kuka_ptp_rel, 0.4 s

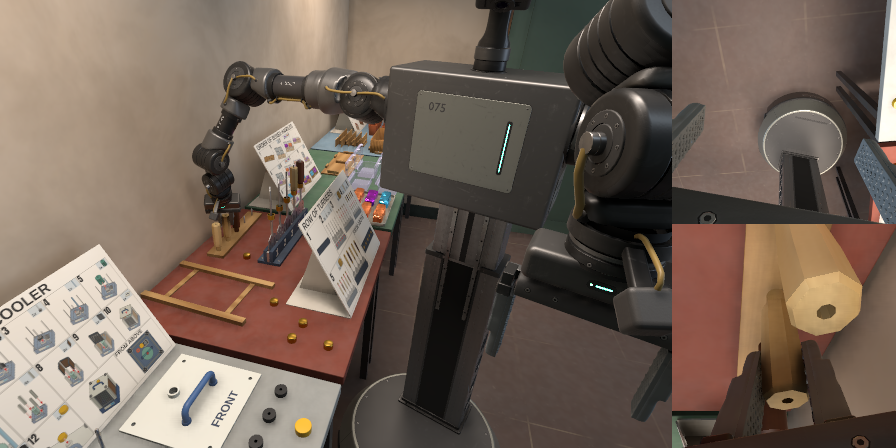R joints 20 93 -82 86 -45 -12 44, 99 -765 88, -30 -29 -91, 69 -72 0, 27. L joints 129 21 -129 85 -71 38 147, 581 252 465, 0 0 -100, 0 -100 0, 110. Torso joints 837. Camera 917 219 747, -74 -48 -47, -56 83 3

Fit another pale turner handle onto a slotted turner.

R: PTP_REL {A1 0.61, A2 3.12, A3 1.15, A4 3.25, A5 -1.83, A6 0.09, A7 0.36}
R: GRIP(0.0)
L: PTP_REL {A1 0.04, A2 0.14, A3 0.01, A4 0.14, A5 0.02, A6 -0.06, A7 0.01}
